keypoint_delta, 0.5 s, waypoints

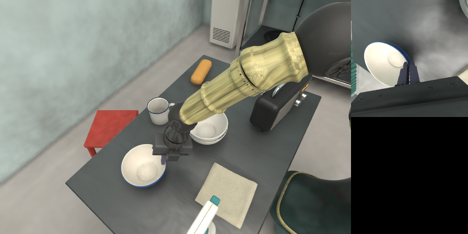R -80 603 309, -31 95 -3, 94 31 12, 4. Camera 668, -6 77 63, 100 8 0

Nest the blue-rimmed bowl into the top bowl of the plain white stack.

R547402529504502505496499502
